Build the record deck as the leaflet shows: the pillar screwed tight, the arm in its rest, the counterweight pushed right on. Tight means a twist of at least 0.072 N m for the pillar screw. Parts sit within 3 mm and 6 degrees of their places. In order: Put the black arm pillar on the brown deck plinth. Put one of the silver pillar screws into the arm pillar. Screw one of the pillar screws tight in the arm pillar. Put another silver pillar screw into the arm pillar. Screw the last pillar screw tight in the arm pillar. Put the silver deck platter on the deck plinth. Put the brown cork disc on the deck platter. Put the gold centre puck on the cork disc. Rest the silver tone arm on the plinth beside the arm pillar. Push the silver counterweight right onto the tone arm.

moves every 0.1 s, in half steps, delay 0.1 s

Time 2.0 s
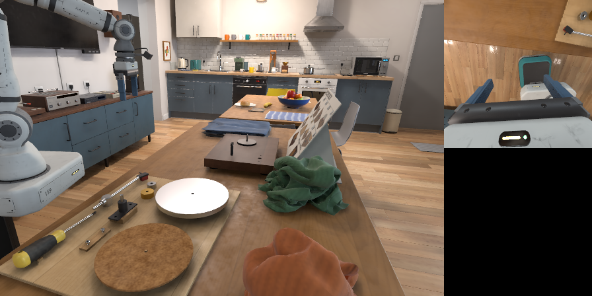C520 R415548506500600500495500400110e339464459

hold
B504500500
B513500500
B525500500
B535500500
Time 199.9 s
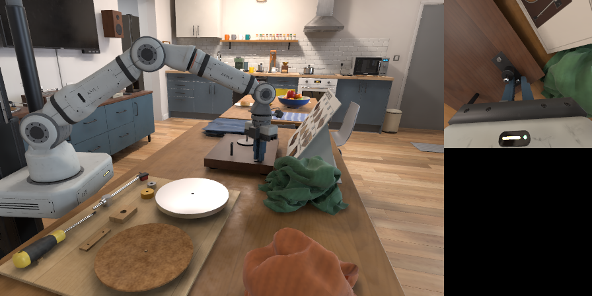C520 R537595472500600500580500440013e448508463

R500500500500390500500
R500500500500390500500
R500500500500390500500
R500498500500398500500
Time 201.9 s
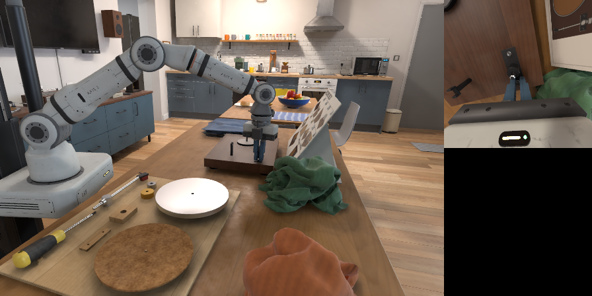C520 R536596471500600499585500448008e448508463

R500498500502566499500
hold
hold
hold
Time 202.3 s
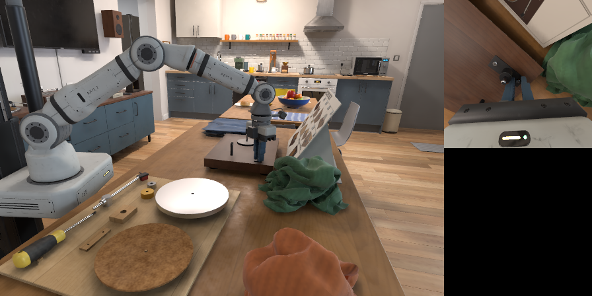C520 R537595471500600500551500414013e448508463

hold
R500500500500456500500
R500500500500412500500
R500500500500392500500
R500500500500392500500
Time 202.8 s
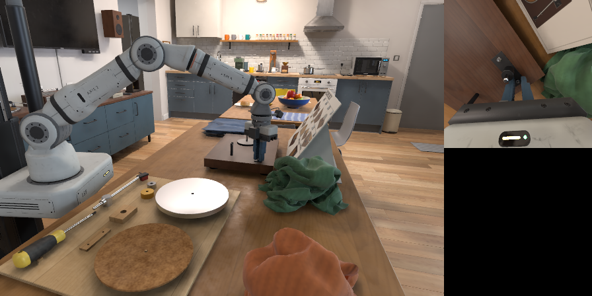C520 R537595472500600500574500433013e448508463

R500500500499392498500
R498500501499390498500
R498498501500390500500
R500498500500398500500
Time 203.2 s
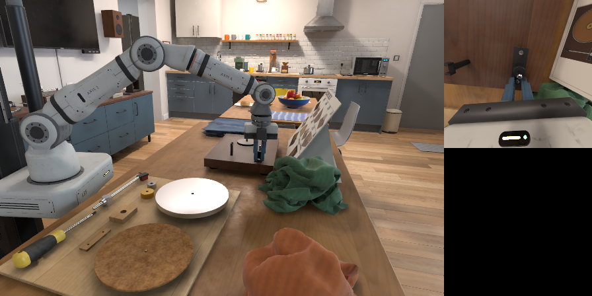C520 R537596472501600500600499505013e448508463

R500500500500436500500
R500500500500474500500
hold
R499498498500500500494
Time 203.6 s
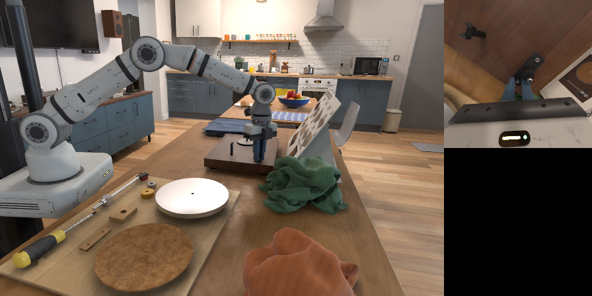C520 R536595472500600500586500551013e448508463

hold
R500498500
hold
R500498500500508500500
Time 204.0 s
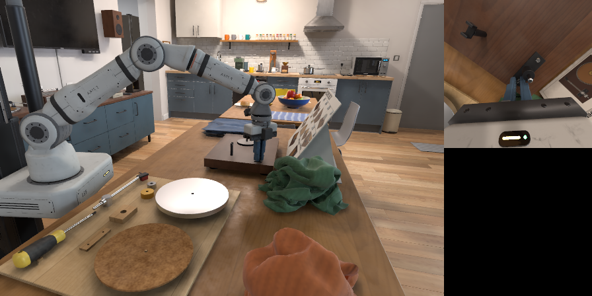C520 R536595472500600500586500551008e448508463

R500498500500544500497
R500498500500584500500
R500498500500604500500
R500498500500608500500
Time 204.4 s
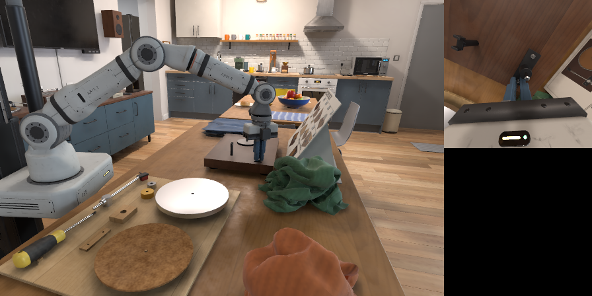C520 R536595472500600500597500523008e448508463

R500498500500610500500
R500498500500610500500
R500498500500610500500
R500498500500602500505
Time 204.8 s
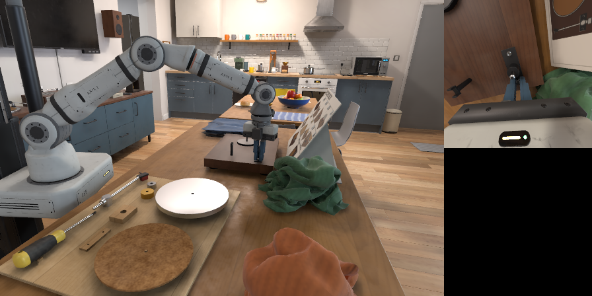C520 R536595471500600500580500440008e448508463

R500498500500564500500
R500498500500526500500
hold
R500500500500492500500
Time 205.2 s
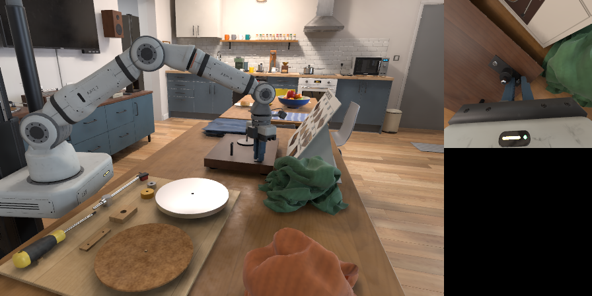C520 R537595471500600500550500414013e448508463

R500500500500454500500
R498500501500416500500
R498500501500396500500
R500500500500392500500
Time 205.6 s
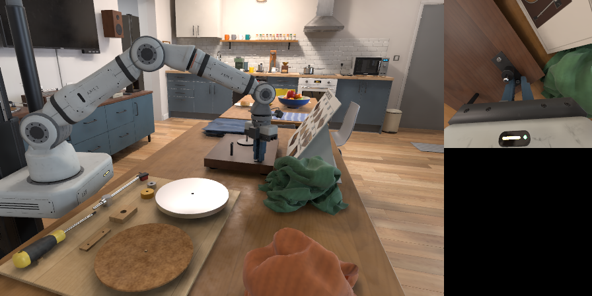C520 R537595472500600500580500440013e448508463

R500500500500390500500
R500500500500390500500
R500498500499392498500
R500498500499398498500
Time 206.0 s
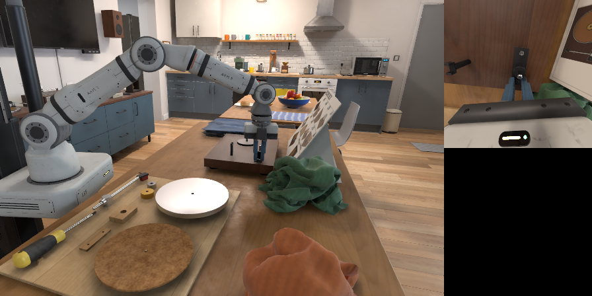C520 R537595472500600500599500515013e448508463

R498498501500434500500
R500500500500474500500
R500500500
R500500500500500500494
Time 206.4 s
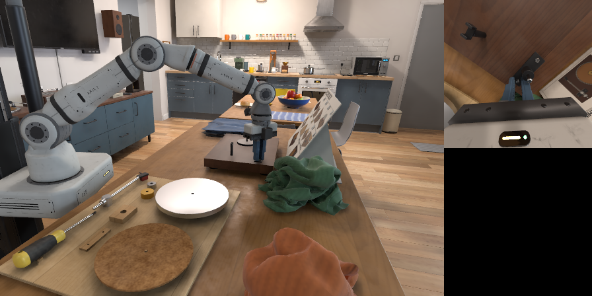C520 R537595472500600500586500551013e448508463

hold
hold
hold
R500500500500508500500
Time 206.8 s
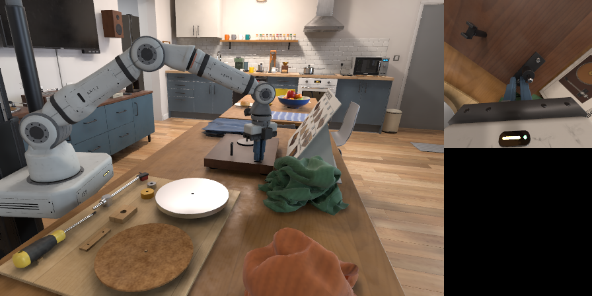C520 R536595472500600500586500551008e448508463

R500500500500544500497
R500500500500584500500
R500500500500606500500
R500500500500608500500
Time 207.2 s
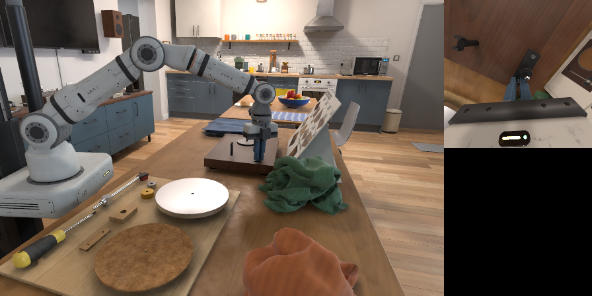C520 R536595472500600500597500524008e448508463

R500500500500608500500
R500500500500610500500
R500500500500610500500
R500500500500602500505
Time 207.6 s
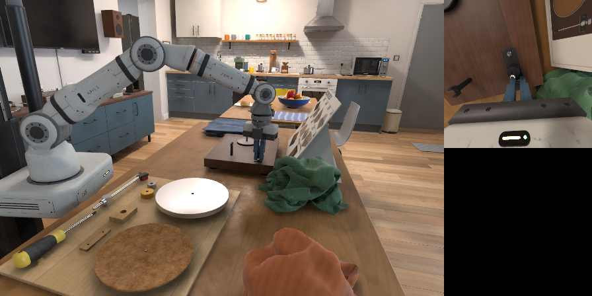C520 R537595472500600500585500448007e448508463

R500500500500566500500
hold
R500500500500504500500
R500498500500492500500
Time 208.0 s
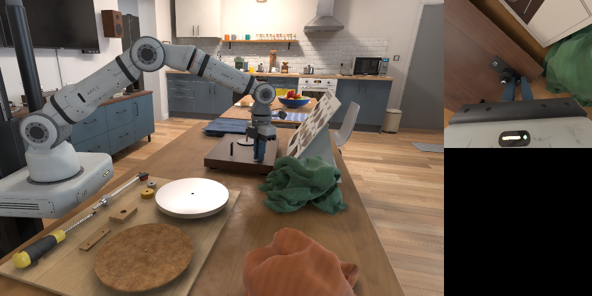C520 R537595472500600500551500414012e448508463

R500498500500456500500
R500500500500416500500
R498500501500396500500
R498500501500392500500
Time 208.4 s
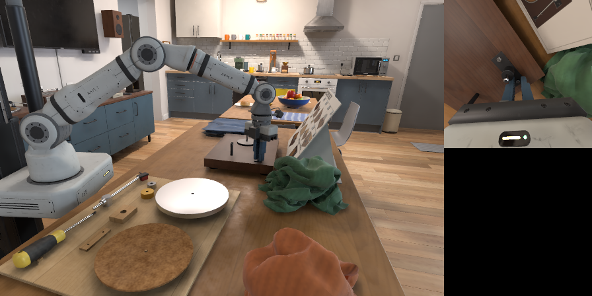C520 R537595472500600500574500433012e448508463

R500498500500390500500
R499500498500390500500
R499500498500390500500
R500498500500398500500
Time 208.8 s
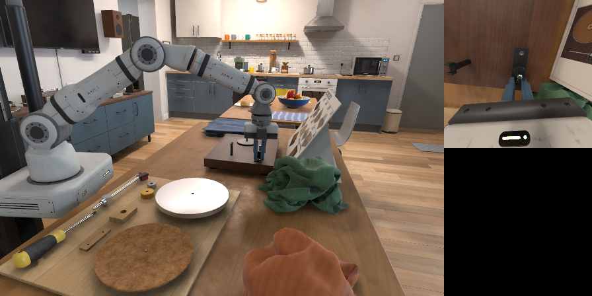C520 R536595472500600500600500505012e448508463

R500498500500434500500
R500500500
hold
R500500500500500500494
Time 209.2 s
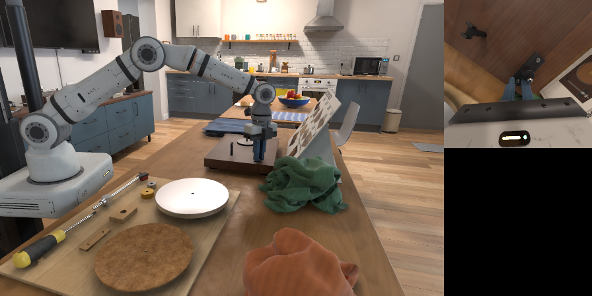C520 R536595472500600500586500551012e448508463

hold
hold
hold
R500500500502508499500
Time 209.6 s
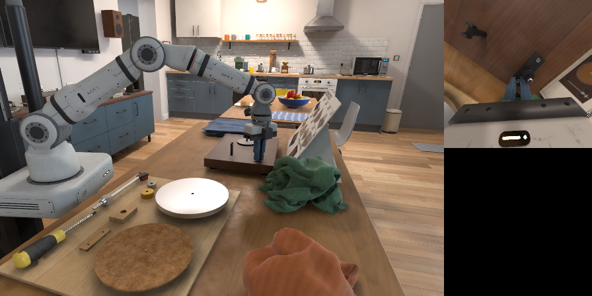C520 R536595472500600500586500551008e448508463

R500500500502544499497
R500500500500584500500
R500500500498604501500
R500500500500608500500
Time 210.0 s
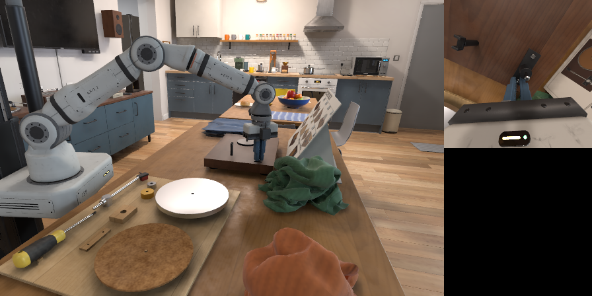C520 R536595472500600500597500523008e448508463

R500500500500610500500
R500500500500610500500
R500500500500610500500
R500500500500602500505
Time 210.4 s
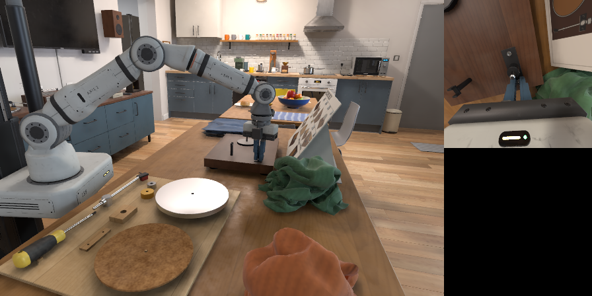C520 R536595471500600500585500448008e448508463

R500500500500566500500
hold
hold
hold
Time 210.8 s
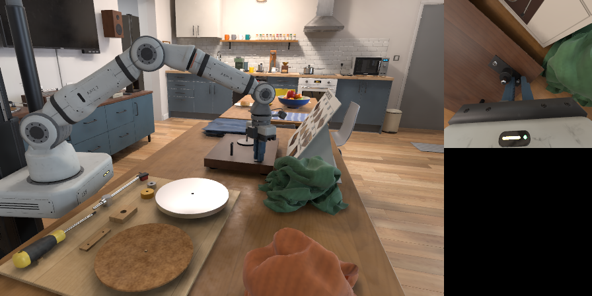C520 R537595471500600500551500414013e448508463

R500498500500500500500
hold
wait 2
R500500500500456500500
R500500500500412500500
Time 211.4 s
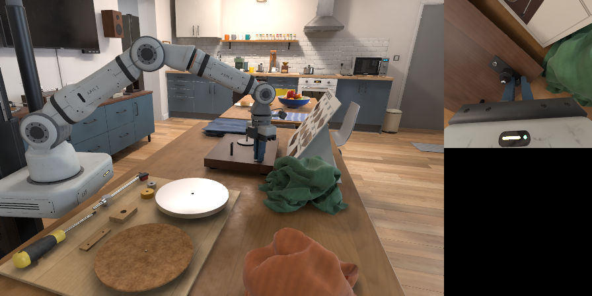C520 R537595471500600500553500415013e448508463

R500500500500392500500
R498500501500392500500
R498500501500392500500
R500498500500390500500
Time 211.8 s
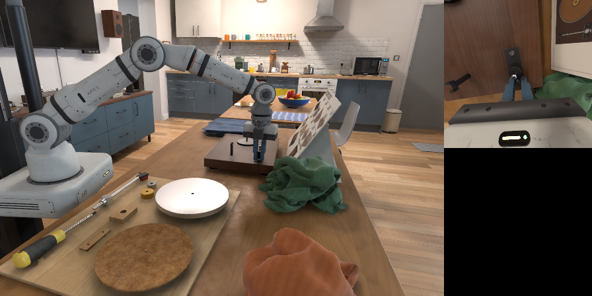C520 R537596472500600500597500475013e448508463

R500498500500390500500
R500500500500398500500
R500500500500434500500
hold
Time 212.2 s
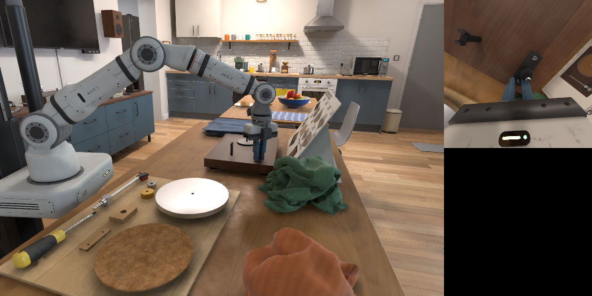C520 R537595472500600500588500547013e448508463

hold
R500498500500500500494
hold
R500500500
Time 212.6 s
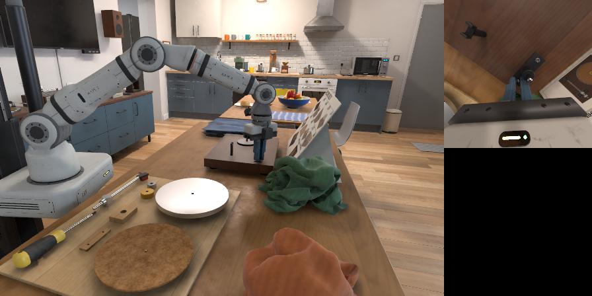C520 R536595472500600500586500551008e448508463

hold
R500500500499508498500
R500500500499544498497
R500500500500584500500
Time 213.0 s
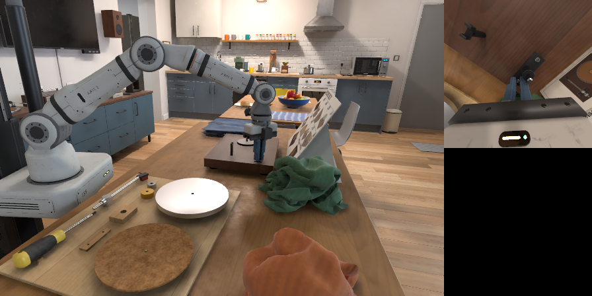C520 R536595472500600500588500547008e448508463

R500500500502604499500
R500500500502608499500
R500500500500610500500
R500500500500610500500
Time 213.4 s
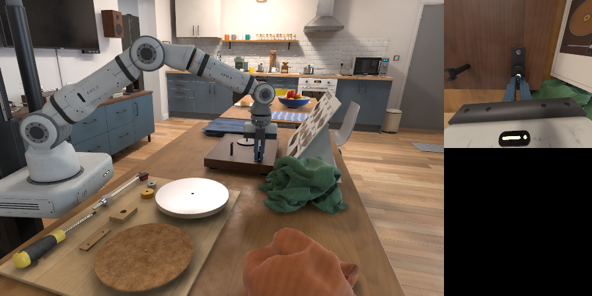C520 R536595471500600500594500466007e448508463

R500500500500610500500
R500500500500602500505
R500500500500566500500
hold
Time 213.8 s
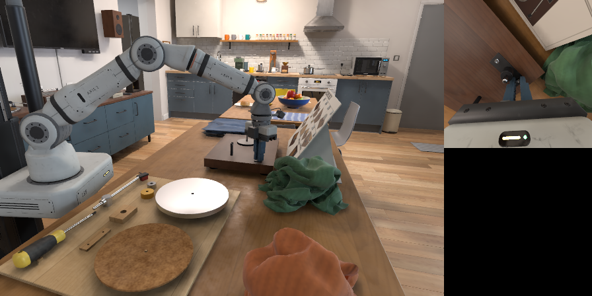C520 R537595471500600500555500416012e448508463

hold
R500498500500492500500
R500498500500456500500
R500500500500416500500
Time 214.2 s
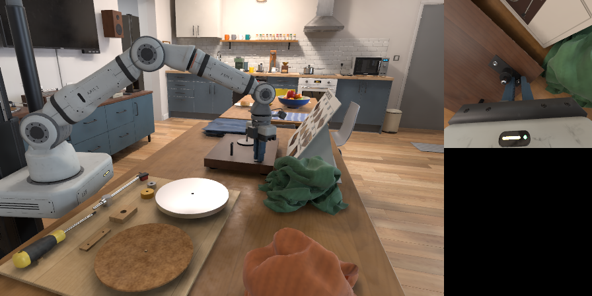C520 R537595471500600500555500417012e448508463

R500500500500396500500
R500500500500392500500
R500500500500390500500
R498500501500390500500
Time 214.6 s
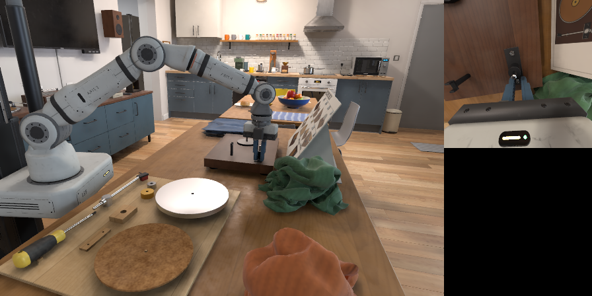C520 R537595472500600500597500475012e448508463

R498498501500392500500
R500498500500398500500
R500498500500434500500
R499500498500474500500
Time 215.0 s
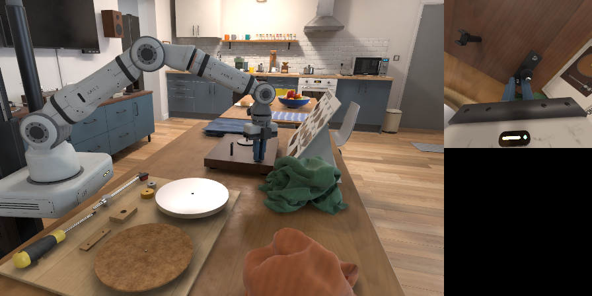C520 R537595472500600500588500547012e448508463

hold
R500500500500500500494
hold
hold
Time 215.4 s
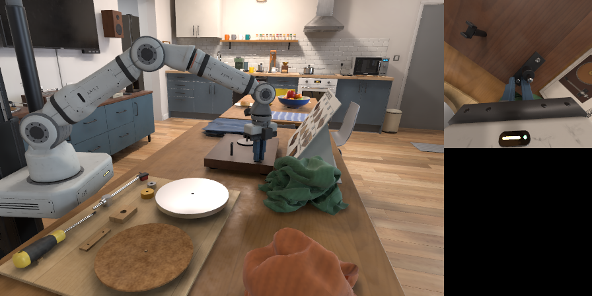C520 R536595472500600500586500551009e448508463

hold
R500498500500508500500
R500498500500544500497
R500498500500584500500
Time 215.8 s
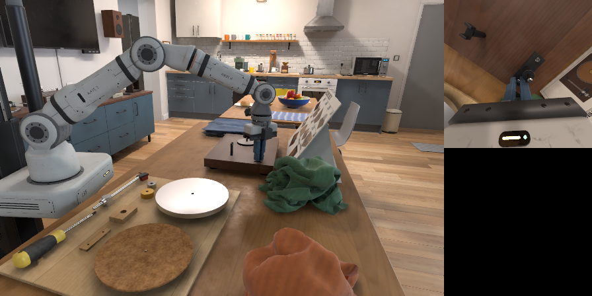C520 R536595472500600500588500547008e448508463

R500500500500604500500
R500500500500608500500
R500500500499610498500
R500500500499610498500
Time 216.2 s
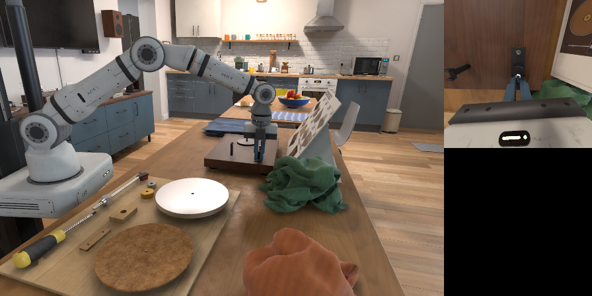C520 R536595472500600500597500475008e448508463

R500500500500610500500
R500500500500602500505
R500500500500566500500
hold
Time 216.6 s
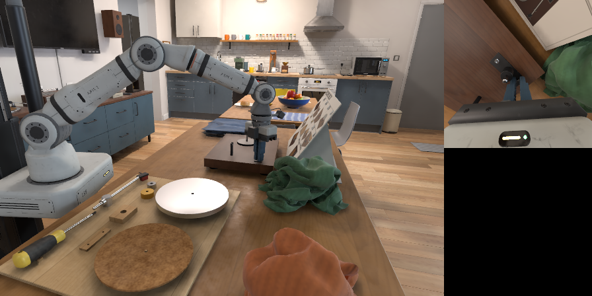C520 R537595471500600499555499416011e448508463

R500500500
R500498500500492500500
R500498500500456500500
R500500500500418500500
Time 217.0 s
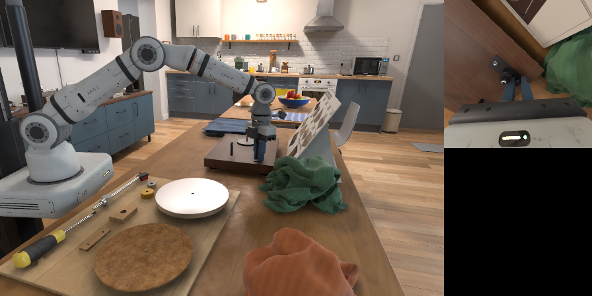C520 R537595471500600500555500417013e448508463

R498500501500396500500
R498500501500390500500
R500498500500390500500
R500500500500392500500
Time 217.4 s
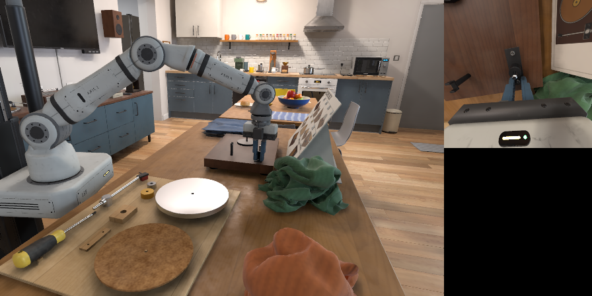C520 R536595472500600500597500476013e448508463

R500500500500392500500
R500500500500398500500
R500498500500434500500
R499498498500474500500
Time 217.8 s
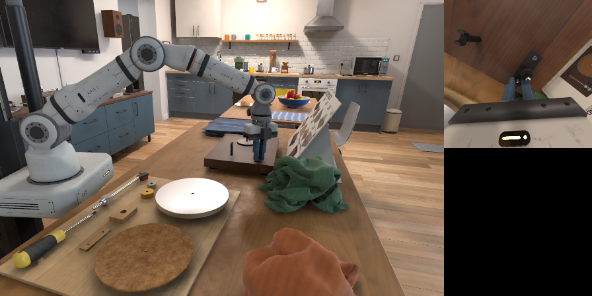C520 R537596472500600500588500547013e448508463

hold
R500500500500500500494
hold
hold
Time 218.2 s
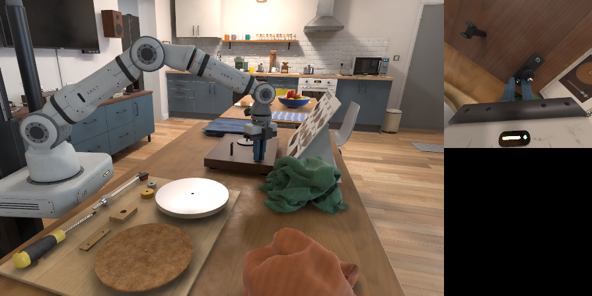C520 R537595472500600500586500551013e448508463

hold
hold
hold
R500498500500508500497
R500500500500544500500
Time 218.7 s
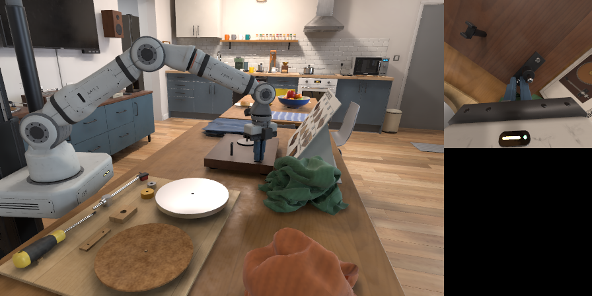C520 R536595472500600500586500551008e448508463

R500500500500584500500
R500500500502604499500
R500500500500608500500
R500500500500610500500
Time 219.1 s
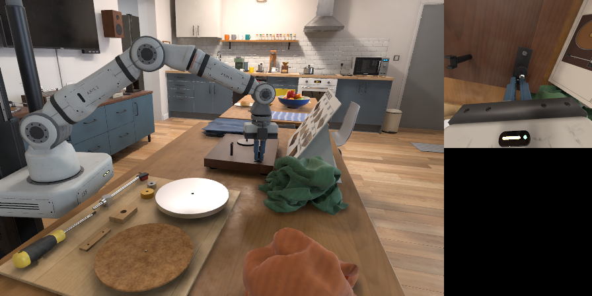C520 R536595472500600500600500495007e448508463

R500498500500610500500
R500498500500610500500
R500498500500602500505
R500498500500566500500
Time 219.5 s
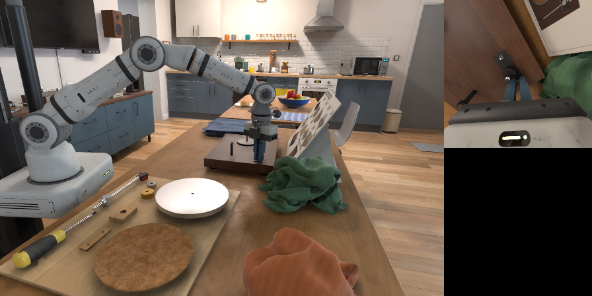C520 R537595471500600500567500426008e448508463

R500498500500526500500
hold
hold
R500500500500500500500
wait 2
R498500501500456500500
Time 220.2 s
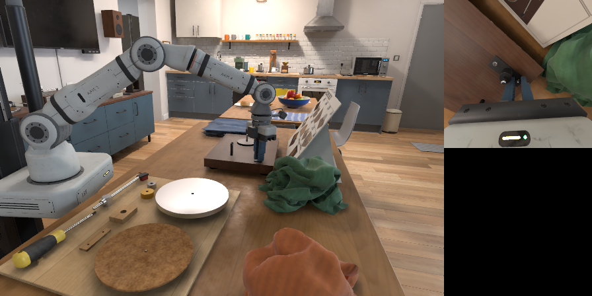C520 R537595471500600500551500414013e448508463

R498500501500412500500
R500500500500392500500
R500500500500392500500
R500500500500392500500
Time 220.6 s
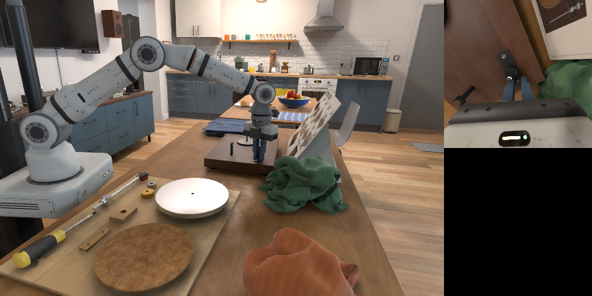C520 R537595472500600500586500449013e448508463

R500498500500390500500
R500498500500390500500
R499500498500398500500
R500500500500434500500
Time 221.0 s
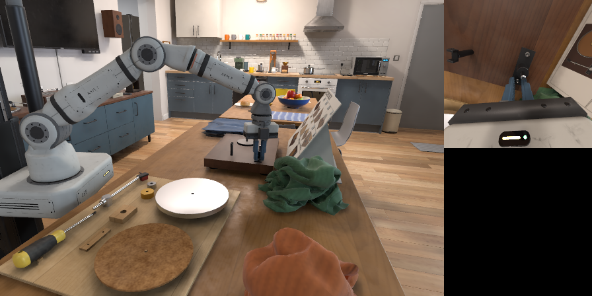C520 R537595472500600500597500524013e448508463

hold
hold
R498500501500500500494
hold
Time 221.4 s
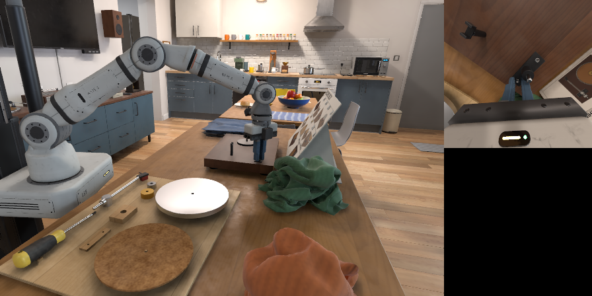C520 R537595472500600500586500551013e448508463

hold
hold
R500498500502508499500
R500498500502544499497
